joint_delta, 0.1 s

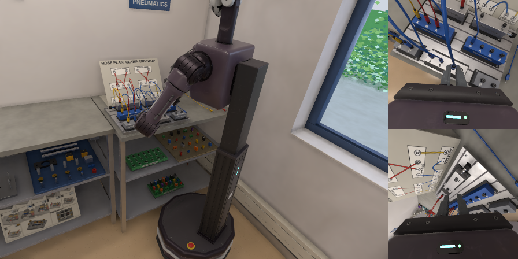R joints 28 60 -24 102 -69 -2 -2, 526 -242 1017, 34 53 -78, -83 -21 -51, 20. L joints 21 25 -67 126 -24 -99 93, 365 -5 966, 57 1 -82, 1 -100 0, 11. Torso joints 815. Base. Camera -458 1032 1612, 43 -75 -51, -82 -56 14

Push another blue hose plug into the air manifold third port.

R513512494460510538378500 L516490485483507486529489 B500500500
